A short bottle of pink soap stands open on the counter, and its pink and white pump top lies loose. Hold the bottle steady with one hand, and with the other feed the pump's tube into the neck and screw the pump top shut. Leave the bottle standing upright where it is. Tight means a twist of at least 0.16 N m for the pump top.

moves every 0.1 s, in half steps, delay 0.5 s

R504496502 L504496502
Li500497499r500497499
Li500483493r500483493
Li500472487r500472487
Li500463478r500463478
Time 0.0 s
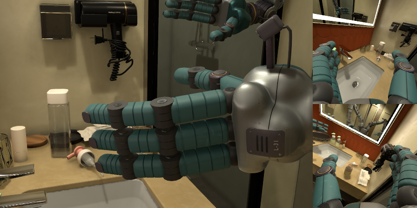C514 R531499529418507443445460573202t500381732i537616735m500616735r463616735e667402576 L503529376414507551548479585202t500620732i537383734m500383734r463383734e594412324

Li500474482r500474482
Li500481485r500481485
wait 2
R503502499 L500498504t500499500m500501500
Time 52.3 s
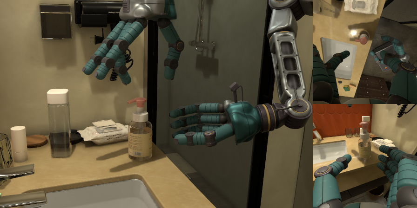C514 R522581490402518498498500600100t500434731i537563734m500563734r463563734e621484566 L497536483499600500582500557114t500573732i537336707m500430734r463336707e591395449

hold
hold
hold
hold
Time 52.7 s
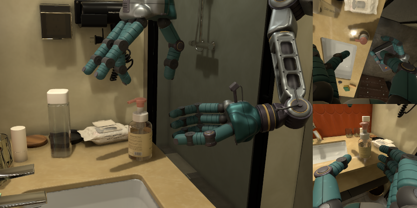C514 R521581490402518498498500600100t500434731i537563734m500563734r463563734e621484566 L497536483499600500582500557114t500573732i537336707m500430734r463336707e591395449

hold
hold
hold
hold
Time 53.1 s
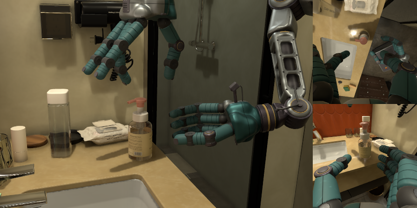C514 R521581490402518498498500600100t500434731i537563734m500563734r463563734e621484566 L497536483499600500582500557114t500573732i537336707m500430734r463336707e591395449

hold
hold
hold
hold
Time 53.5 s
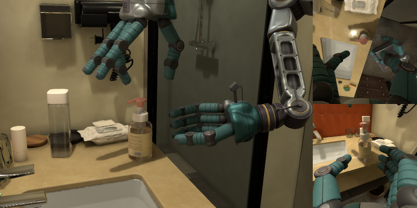C514 R521581490402518498498500600100t500434731i537563734m500563734r463563734e621484566 L497536483499600500582500557114t500573732i537336707m500430734r463336707e591395449

hold
hold
hold
hold
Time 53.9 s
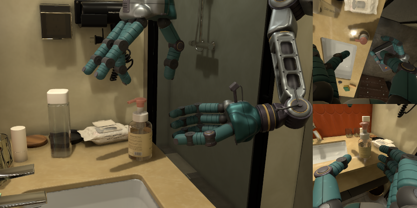C514 R521581490402518498498500600100t500434731i537563734m500563734r463563734e621484566 L497536483499600500582500557114t500573732i537336707m500430734r463336707e591395449

hold
hold
hold
hold
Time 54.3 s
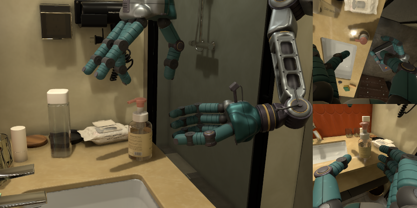C514 R521581490402518498498500600100t500434731i537563734m500563734r463563734e621484566 L497536483499600500582500557114t500573732i537336707m500430734r463336707e591395449

hold
hold
hold
hold
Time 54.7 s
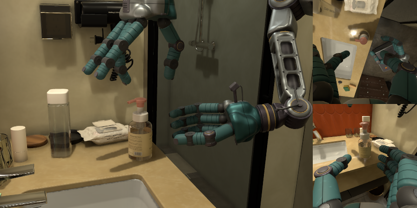C514 R521581490402518498498500600100t500434731i537563734m500563734r463563734e621484566 L497536483499600500582500557114t500573732i537336707m500430734r463336707e591395449

hold
hold
hold
hold
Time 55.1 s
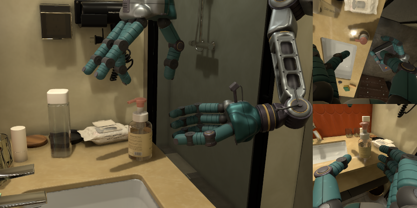C514 R521581490402518498498500600100t500434731i537563734m500563734r463563734e621484566 L497536483499600500582500557114t500573732i537336707m500430734r463336707e591395449

hold
hold
hold
hold
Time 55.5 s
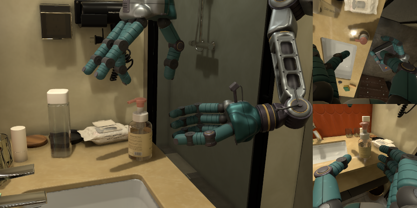C514 R521581490402518498498500600100t500434731i537563734m500563734r463563734e621484566 L497536483499600500582500557114t500573732i537336707m500430734r463336707e591395449

hold
hold
hold
hold
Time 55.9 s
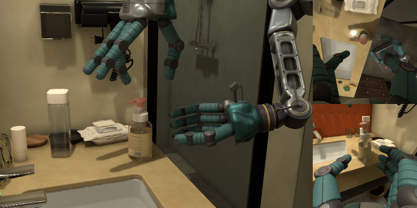C514 R521581490402518498498500600100t500434731i537563734m500563734r463563734e621484566 L497536483499600500582500557114t500573732i537336707m500430734r463336707e591395449

done
